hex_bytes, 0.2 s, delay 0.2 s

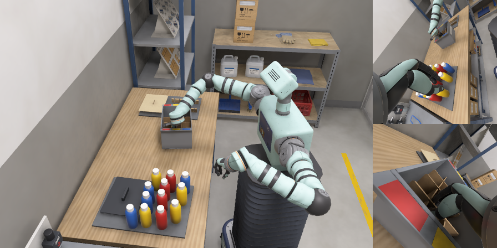R -85 1200 1554, 2 100 7, -12 -7 99, 8, tips 13 29 105, 17 50 105, 3 50 106. L 138 966 941, -5 100 3, 60 6 -80, 12, tips 12 -27 105, 17 -52 105, 4 -51 106. Base. Camera 1307, -1 60 80, 100 1 0

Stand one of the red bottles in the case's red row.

80580D793800800800DA1800800800800800800800800800800800800800800800DAB800800800800800800800800800800800800
